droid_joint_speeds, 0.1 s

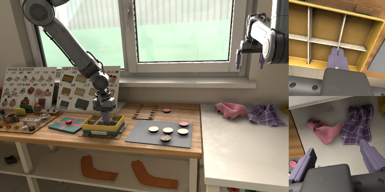R joints -17 1 0 123 8 -96 -8, 361 -262 274, 17 0 -98, 0 -100 0, 94. L joints -35 58 -28 97 -23 -32 73, 101 408 57, 0 0 -100, 0 -100 0, 1. Torso joints 759. Base. Camera -700 4 488, 91 24 -33, 23 -97 -6

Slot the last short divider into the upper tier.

[0.00, 0.00, 0.00, 0.00, 0.00, 0.00, 0.00, 0.00, 0.00, 0.00, 0.00, 0.00, 0.00, 0.00, 0.00, 0.84, 0.000, 0.000, 0.000, 0.00]
